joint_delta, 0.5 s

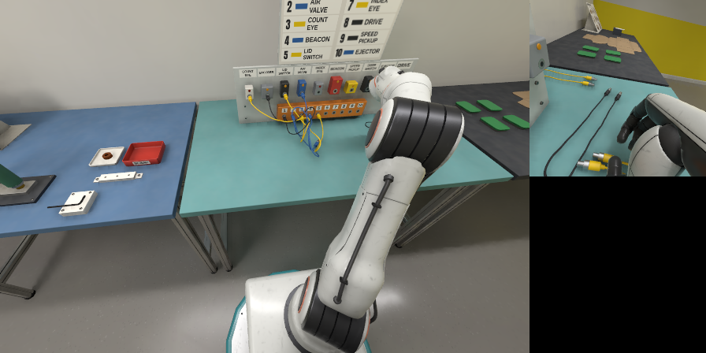R joints 32 27 80 -57 59 88, 644 -479 892, 36 -12 -93, -30 -95 0, 12, tips 24 42 155, 25 90 156, 9 62 105, -14 57 94, -30 55 85. Torso joints 322. Base. Head -8 49. Camera 19 144 1386, 65 -9 -75, -14 -99 0

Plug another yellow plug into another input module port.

R514498519526443481499t500499500i500499500m500500500r500500500l500500500 B500500500 E501500
